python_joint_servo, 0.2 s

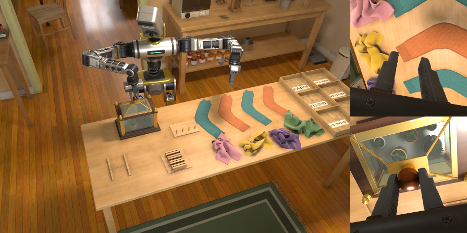R joints 113 46 -102 106 -73 90 50, 419 -184 256, -1 1 -100, -15 99 1, 28. L joints 115 78 -92 94 97 -94 -87, 445 429 318, 29 -9 -95, -92 24 -30, 30. Torso joints 482. Base. Camera 1832 -247 1449, -70 16 -69, 20 98 3
right.servo_j([1.972, 0.802, -1.781, 1.859, -1.272, 1.567, 0.875])
right.gripper.move(0.028)
left.servo_j([2.000, 1.356, -1.604, 1.643, 1.691, -1.646, -1.520])
left.gripper.move(0.030)
torso.move(0.482)
base.move(0.000, 0.000, 0.000)

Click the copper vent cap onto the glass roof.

right.servo_j([1.961, 0.804, -1.785, 1.865, -1.284, 1.556, 0.878])
right.gripper.move(0.000)
